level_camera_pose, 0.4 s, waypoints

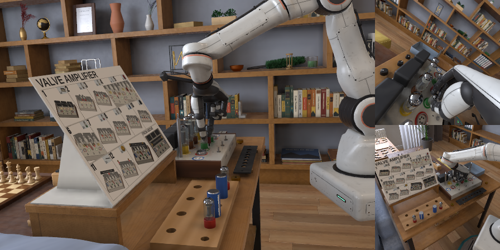R 41 277 1237, -2 100 3, 30 -2 95, 11, tips 21 48 176, 35 82 178, 8 78 177, -14 61 79, -32 60 72. Base. Camera 1178, -1 20 98, 100 6 0
R510569559498600503530498595011t500500500i500500500m500500500r500500500l500500500 B500500500

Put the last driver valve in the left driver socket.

R510571559498600503530498595000t505528490i496482493m500491496
